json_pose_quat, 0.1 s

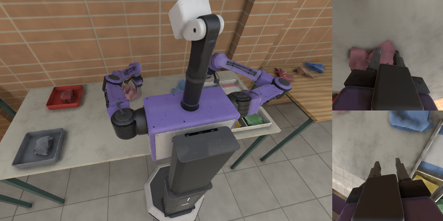R 415 -213 1016, 19 37 -91, 42 -87 -27, 44. L 643 168 825, 0 0 -100, -95 -32 0, 38. Base. Camera -306 190 1667, 63 -17 -76, -23 -97 3
{"right": {"position": [0.415, -0.213, 1.016], "rotation": [0.168, -0.957, -0.196, -0.133], "gripper": 0.044}, "left": {"position": [0.643, 0.168, 0.825], "rotation": [0.001, 0.811, -0.585, -0.001], "gripper": 0.038}, "base": [0.000, 0.000, 0.000]}

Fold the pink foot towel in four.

{"right": {"rotation": [0.168, -0.957, -0.195, -0.133]}, "left": {"position": [0.645, 0.168, 0.814], "rotation": [-0.003, 0.807, -0.590, -0.001]}}
